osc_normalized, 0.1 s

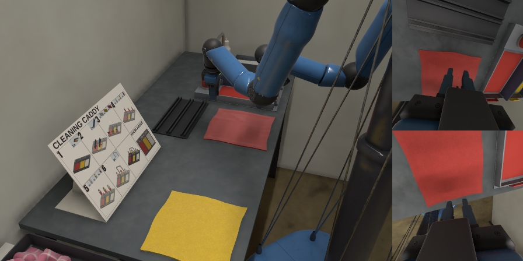R 399 42 967, 11 -13 -98, 65 -74 18, 24. L 548 170 967, 11 -14 -98, 65 -74 18, 24. Base. Camera -590 928 1708, 71 -42 -56, -51 -86 0

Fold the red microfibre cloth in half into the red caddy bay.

[0.000, 0.000, 0.000, 0.000, 0.000, 0.000, 0.49, 0.000, 0.000, 0.000, 0.000, 0.000, 0.000, 0.49, -0.012, 0.023, -0.001]
